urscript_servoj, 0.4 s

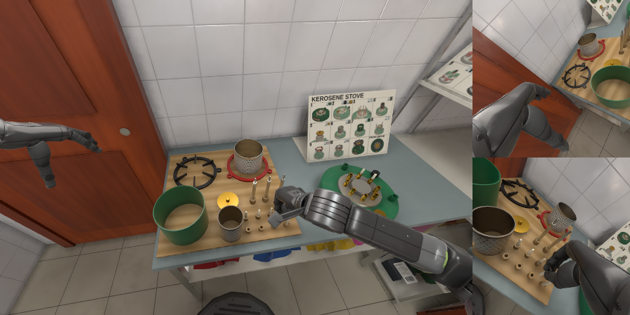R joints 41 45 -63 133 28 -82 55, 362 -107 108, 0 1 -100, 94 33 1, 0, tips 15 39 125, 23 51 125, 6 53 126, -9 40 62, -21 39 56. L joints -1 67 39 123 83 -96 7, 332 417 313, 1 0 -100, -97 26 -1, 96, tips 15 12 123, 21 -106 124, 4 -106 125, -13 -107 122, -28 -104 102. Torso joints 388. Base. Head 5 45. Camera 71 9 633, 70 6 -71, 9 -100 0
servoj([0.7175, 0.7831, -1.0953, 2.3164, 0.4885, -1.4258, 0.9570]) # right
rq_move(255) # right
set_thumb([0.015, 0.039, 0.125]) # right
set_index([0.023, 0.051, 0.125]) # right
set_middle([0.006, 0.053, 0.126]) # right
set_ring([-0.009, 0.040, 0.062]) # right
set_little([-0.021, 0.039, 0.056]) # right
servoj([-0.0224, 1.1705, 0.6750, 2.1496, 1.4423, -1.6731, 0.1169]) # left
rq_move(0) # left
set_thumb([0.015, 0.012, 0.123]) # left
set_index([0.021, -0.106, 0.124]) # left
set_middle([0.004, -0.106, 0.125]) # left
set_ring([-0.013, -0.107, 0.122]) # left
set_little([-0.028, -0.104, 0.102]) # left
set_torso([0.388])
set_base([0.000, 0.000, 0.0000])
set_head([0.0867, 0.7871])

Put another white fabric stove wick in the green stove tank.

servoj([0.7806, 0.9273, -0.9341, 2.2263, 0.6678, -1.4210, 0.9522]) # right
set_thumb([0.015, 0.043, 0.123]) # right
set_index([0.023, 0.049, 0.125]) # right
set_middle([0.006, 0.051, 0.125]) # right
set_ring([-0.010, 0.041, 0.060]) # right
set_little([-0.021, 0.040, 0.054]) # right
set_base([0.000, 0.000, -0.0001])
